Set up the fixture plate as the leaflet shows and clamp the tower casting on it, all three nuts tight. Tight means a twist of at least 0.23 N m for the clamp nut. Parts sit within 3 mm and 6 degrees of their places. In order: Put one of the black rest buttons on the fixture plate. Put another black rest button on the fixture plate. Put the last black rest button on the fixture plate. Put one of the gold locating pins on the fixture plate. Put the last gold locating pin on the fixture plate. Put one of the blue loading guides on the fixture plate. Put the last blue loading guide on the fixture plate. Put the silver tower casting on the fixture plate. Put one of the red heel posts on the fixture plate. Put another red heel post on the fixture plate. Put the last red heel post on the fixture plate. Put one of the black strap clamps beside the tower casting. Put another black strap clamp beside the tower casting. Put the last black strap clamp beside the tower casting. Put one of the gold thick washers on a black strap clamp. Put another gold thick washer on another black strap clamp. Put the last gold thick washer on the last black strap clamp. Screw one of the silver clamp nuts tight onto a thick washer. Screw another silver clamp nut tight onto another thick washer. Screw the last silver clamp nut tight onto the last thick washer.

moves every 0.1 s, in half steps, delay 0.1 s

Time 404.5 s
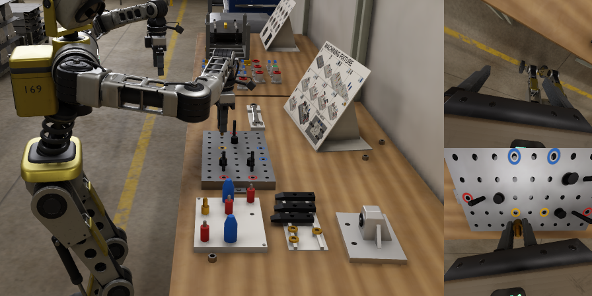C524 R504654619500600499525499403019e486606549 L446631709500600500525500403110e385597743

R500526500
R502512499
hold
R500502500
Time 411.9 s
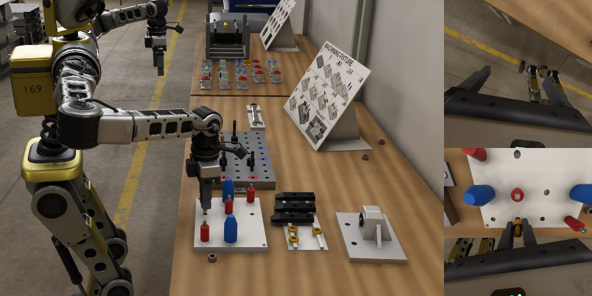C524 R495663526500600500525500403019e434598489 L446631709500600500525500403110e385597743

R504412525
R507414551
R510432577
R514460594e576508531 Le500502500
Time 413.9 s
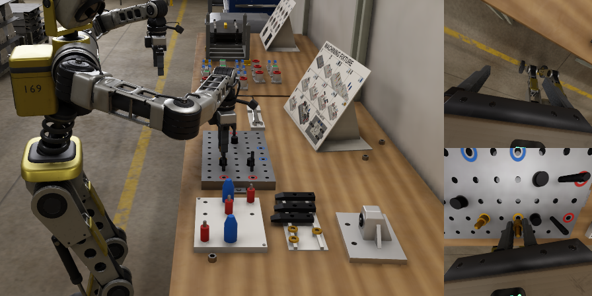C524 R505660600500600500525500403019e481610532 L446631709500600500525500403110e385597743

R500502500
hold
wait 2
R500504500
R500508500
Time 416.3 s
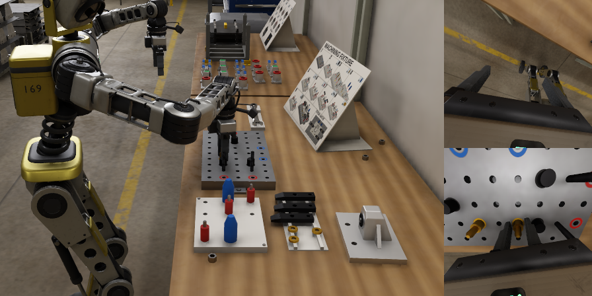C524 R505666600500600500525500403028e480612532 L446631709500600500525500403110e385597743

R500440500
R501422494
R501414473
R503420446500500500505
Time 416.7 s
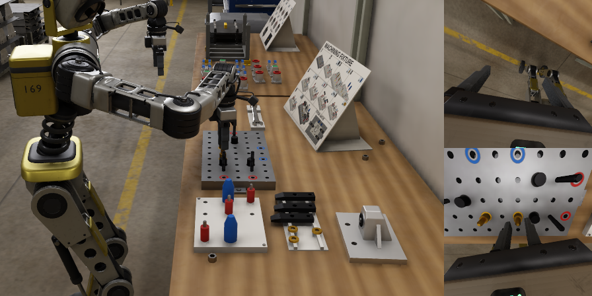C524 R505655599500600500525500403028e481608532 L446631709500600500525500403110e385597743

R504446419e471472439
R506472403e458482426
R506490395e451492426
R506498393498500501507e446496430
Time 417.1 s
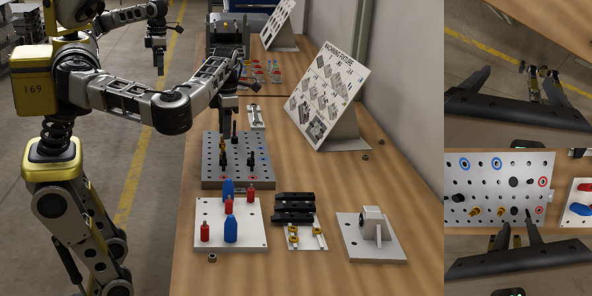C524 R506642584501600500525500403033e475602520 L446631709500600500525500403110e385597743

R506500393e443492433
R506500393500500500504 Le499500498
R507502394
R507506397
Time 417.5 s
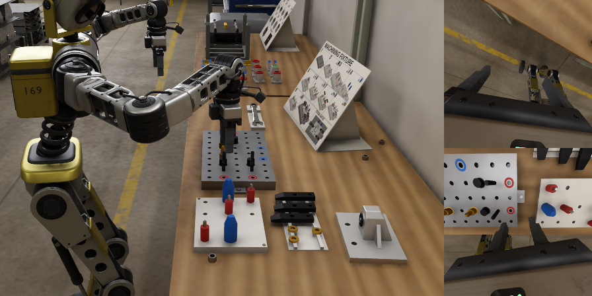C524 R508642561500600500525500403044e463600505 L445632709500600500525500403110e385597743

R505518414
R503526436
R501530466
R501526489
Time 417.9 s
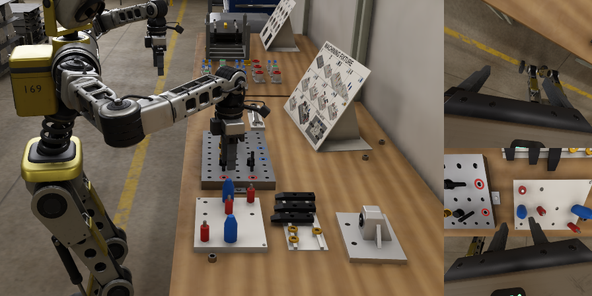C524 R509645542500600501525501403044e452600497 L446631709500600500525500403110e385596743

R500520500
R500512500
hold
hold
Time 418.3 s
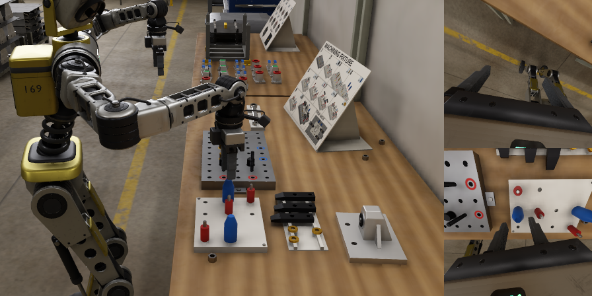C524 R509650541500600500525500403044e451601497 L446631709500600500525500403110e385596743

hold
R501510502
R501522502
R500538500
R500546500
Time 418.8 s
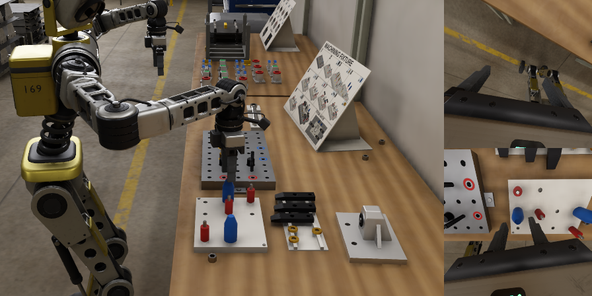C524 R509652541500600500525500403044e451601497 L446631709500600500525500403110e385596743

R500550500
R500546500
R500534500
R500520500
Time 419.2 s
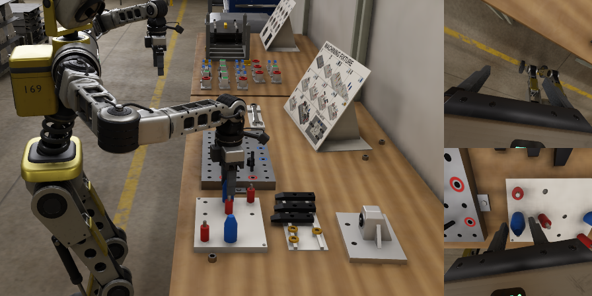C524 R509662541500600500525500403044e451603497 L446631709500600500525500403110e385596743

R500508500
hold
hold
R500500500500500500460
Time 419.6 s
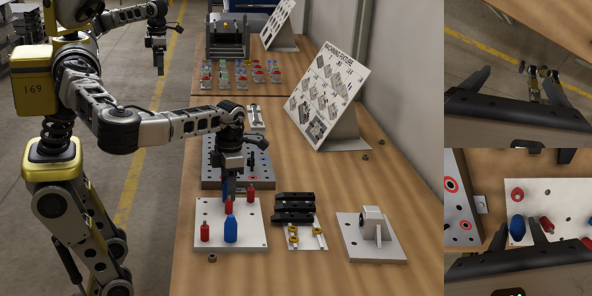C524 R509665541500600500525500403044e451604497 L446631709500600500525500403110e385596743

R500500500500500500460
R500500500500500500471
hold
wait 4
R500490500
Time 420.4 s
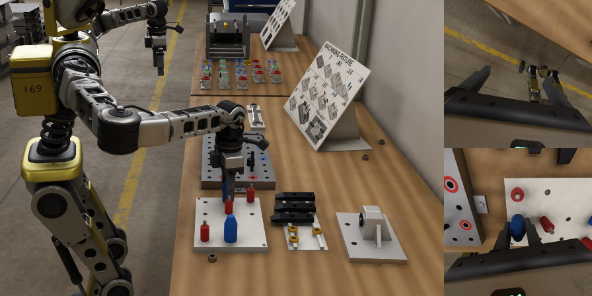C524 R509665541500600500525500403029e451604497 L446631709500600500525500403110e385596743

R500478500
R500466500
R501456502
R505434509
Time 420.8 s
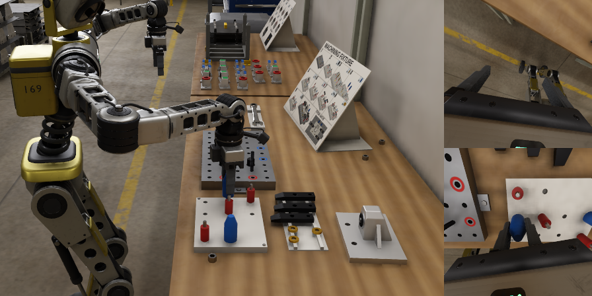C524 R509660541500600500525500403029e451603497 L446631709500600500525500403110e385596743

R508416522
R514416546498500501500
R521430568
R529456587
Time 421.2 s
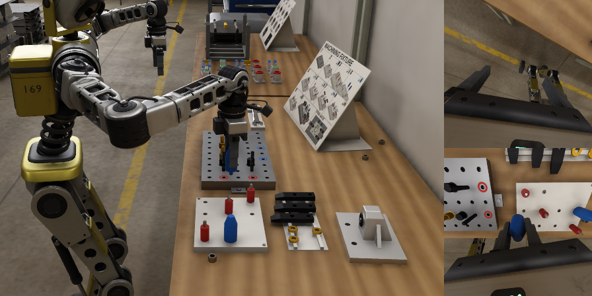C524 R511643548500600500525500403029e456601499 L445631709500600500525500403110e385596743

R533480599
R536494605e568494571
R534500606 Le500500500
R533498605
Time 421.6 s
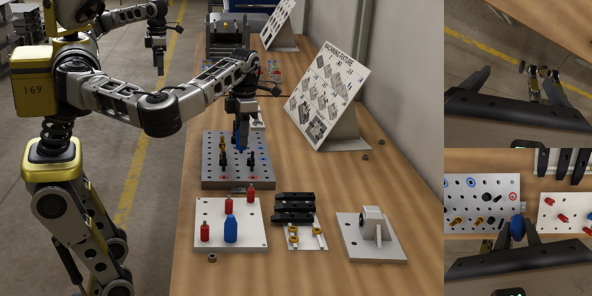C524 R518639569499600499525500403029e471600513 L446632709500600500525500403110e385597743

R533500605
R534502603
R536500605
R534500603
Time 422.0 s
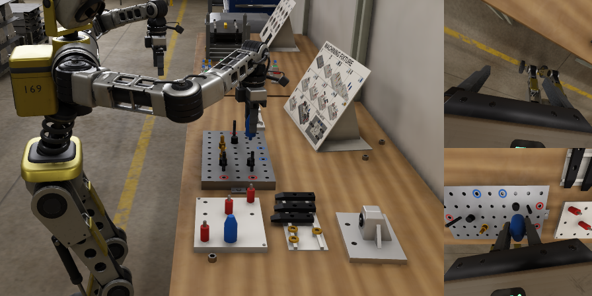C524 R525639591499600499525500403029e482599532 L446631709500600500525500403110e385596743

R531504603
R532520597
R530538589
R523560564
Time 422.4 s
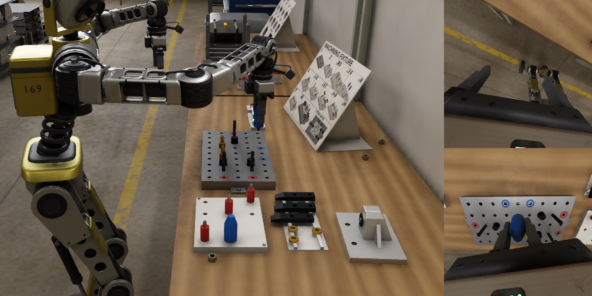C524 R532642613499600499525500403029e487598555 L446631709500600500525500403110e385596743

R513572538
R507564518
R502546506
R502526499
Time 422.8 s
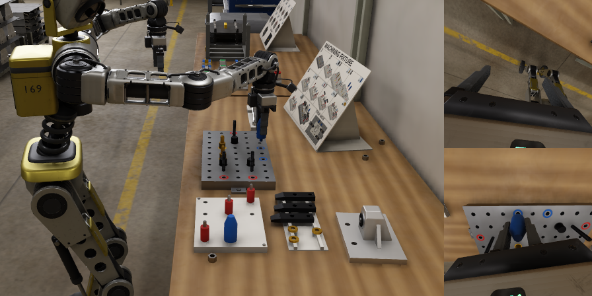C524 R535655620500600500525500403029e487604567 L446631709500600500525500403110e385596743

R500514497
hold
hold
hold
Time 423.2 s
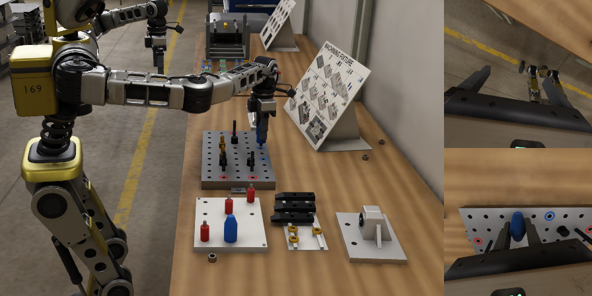C524 R535657620500600500525500403029e487606566 L446631709500600500525500403110e385596743

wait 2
R500504500
R498508501
R498510501
R498510501
R500510500
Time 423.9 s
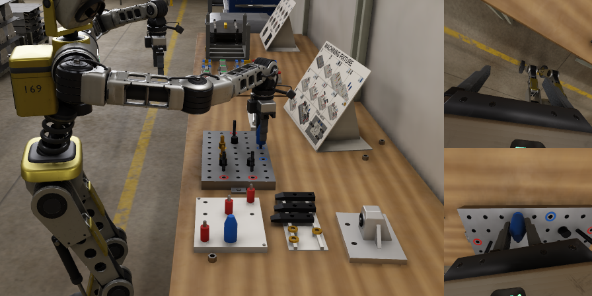C524 R534659620500600500525500403029e487607566 L446631709500600500525500403110e385596743

R500510500
R500512500
R500514500
R500512500
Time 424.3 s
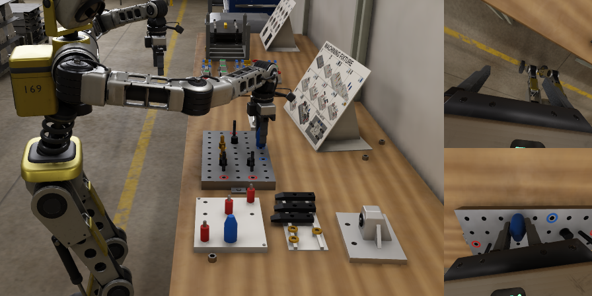C524 R534661620500600500525500403029e487608566 L446631709500600500525500403110e385596743

R500508500
hold
hold
R500502500500500500515
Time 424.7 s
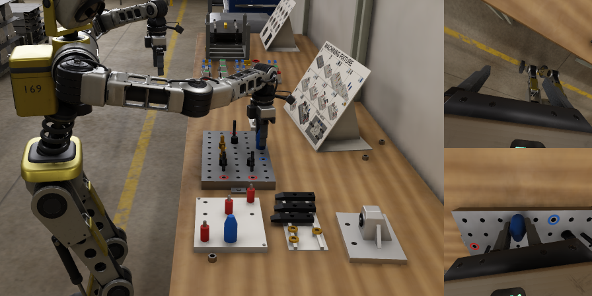C524 R534663620500600500525500403029e486609567 L446631709500600500525500403110e385596743

R500502500500500500509
hold
hold
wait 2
R500482500
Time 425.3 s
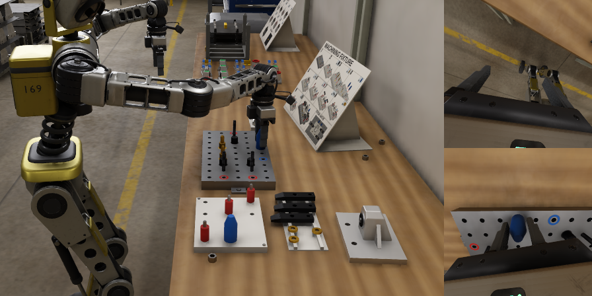C524 R534663620500600500525500403038e486609566 L446631709500600500525500403110e385596743

R500462500e502478496
R500436500e503460495
R498422491e504458489
R492424465
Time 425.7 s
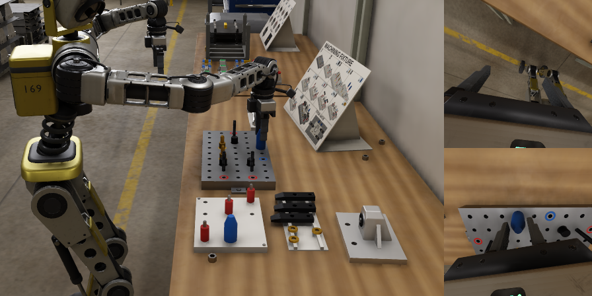C524 R534656620500600500525500403038e487604566 L446631709500600500525500403110e385596743

R487440436
R483464409
R480484395
R478496389
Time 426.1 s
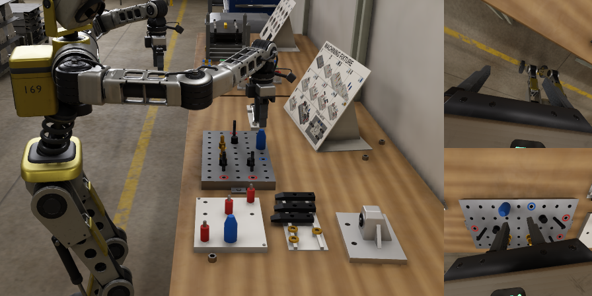C524 R532643608501600500525500403038e487600553 L446631709500600500525500403110e385597743

R478500389501500502506
R478502389e464498401
R478500389e459494407
R478498389 Le500498500
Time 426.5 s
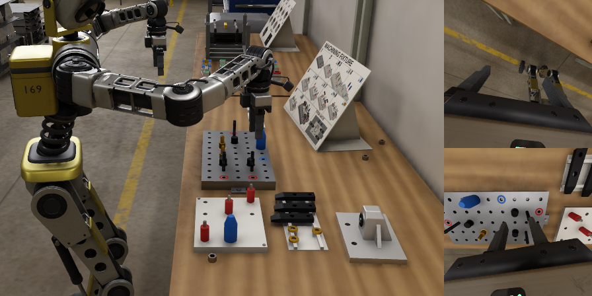C524 R527642584500600501525500403044e481601530 L446631709500600500525500403110e385597743

R478500389498500501500
R478500389
R477504388
R478500389
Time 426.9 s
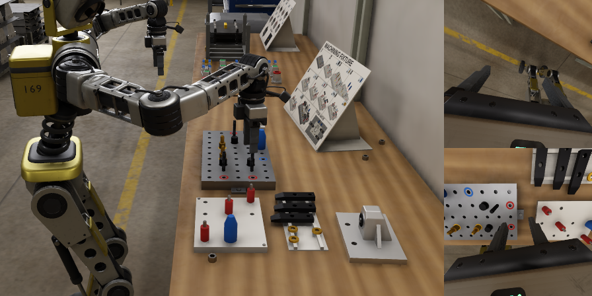C524 R522642560500600500525500403044e470600512 L446631709500600500525500403110e385596743

R478500389
R478500389
R478500389
R478500389
